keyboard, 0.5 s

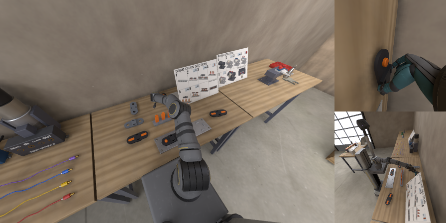R -69 667 761, 51 71 49, -68 0 73, 34, tips 13 6 105, 13 70 106, 5 36 58. Base. Head -26 49. Camera 686, 0 75 66, 100 0 0

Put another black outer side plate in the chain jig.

> r50 x15 middle 0 0 -3
